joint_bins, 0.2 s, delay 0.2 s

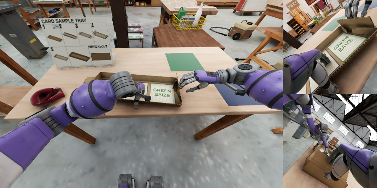R joints 88 62 -72 79 153 -67 -96, 500 -207 914, 4 57 -82, 6 82 57, 34, tips 15 23 124, 21 73 125, 4 71 125, -13 71 122. L joints 71 29 -58 122 27 -92 52, 462 27 859, -4 1 -100, -96 27 4, 80, tips 15 1 124, 21 -94 125, 4 -94 125, -13 -95 122. Torso joints 400. Base. Camera 171 3 1273, 62 3 -78, 4 -100 0

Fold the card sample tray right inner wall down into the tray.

125 128 132 128 126 126 129 90 128 128 128 128 127 129 128 128 128 128 128 128 128 128 128 128 128 129 128 218 128 128 128 128 128 128 128 128 128 128 128 128 129 128 128 128
